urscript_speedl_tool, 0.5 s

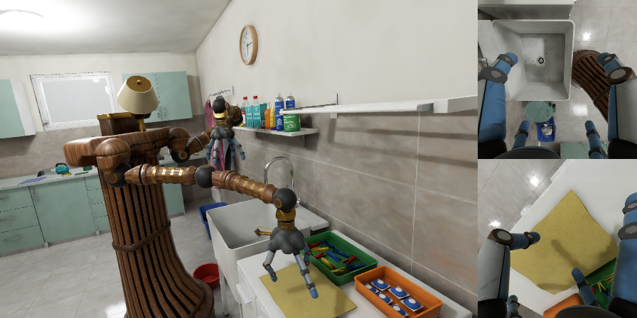R 124 604 789, -1 100 0, 93 1 37, 100, tips 0 -59 179, 146 0 158, 0 60 179, -146 0 158. L -102 261 1334, 0 100 0, -42 0 -91, 195, tips 0 110 179, 110 0 179, 0 -110 179, -110 0 179. Camera 1539, -2 20 98, 100 10 0

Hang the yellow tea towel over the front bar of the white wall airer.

speedl(in_tool([-0.004, 0.008, 0.027, 0.00, 0.00, 0.00]), a=5) # right
rq_move(124) # right
set_thumb([0.000, 0.000, 0.000]) # right
set_index([0.000, 0.000, 0.000]) # right
set_middle([0.000, 0.000, 0.000]) # right
set_ring([0.000, 0.000, 0.000]) # right
speedl(in_tool([0.000, 0.000, 0.000, 0.00, 0.00, 0.00]), a=5) # left
rq_move(0) # left
set_thumb([0.000, 0.000, 0.000]) # left
set_index([0.000, 0.000, 0.000]) # left
set_middle([0.000, 0.000, 0.000]) # left
set_ring([0.000, 0.000, 0.000]) # left
